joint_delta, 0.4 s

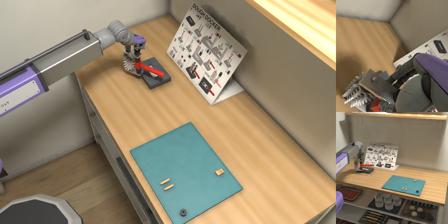R joints 4 93 221 13 -58 -23, 854 -11 159, 0 0 -100, 97 26 0, 27, tips 15 25 122, 23 67 123, 6 68 123, -8 29 64, -17 31 57. Torso joints 708. Base. Camera 133 -940 1172, 45 44 -78, 70 -71 0

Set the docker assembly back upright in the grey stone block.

R498500517416521636485t502518494i500491498m500492497r499500499l501500501 B500500500
